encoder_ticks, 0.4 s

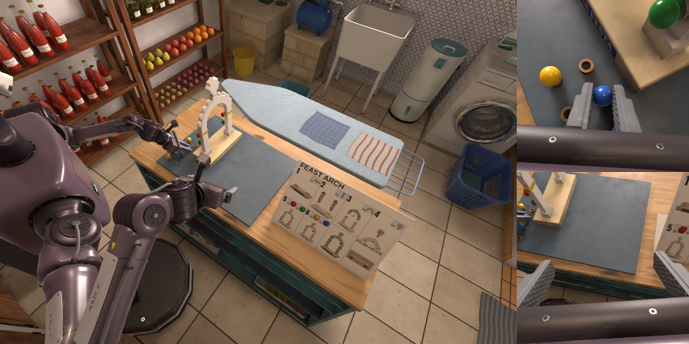R joints 59 105 -22 138 -61 25 -67, 412 -253 372, 58 41 -71, 57 -82 0, 110. L joints -2 37 -12 119 -43 -54 -115, 504 195 40, 63 -13 -76, -21 -98 0, 21. Torso joints 781. Base. Camera 254 -610 968, 39 44 -81, 80 -60 6
2723,3238,1803,3615,1353,2333,1281,110,2022,2474,1909,3402,1555,1430,744,21,781,0,0,2048

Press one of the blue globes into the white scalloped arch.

2722,3236,1806,3614,1351,2334,1282,110,2055,2437,1961,3428,1403,1398,832,0,780,0,0,2048
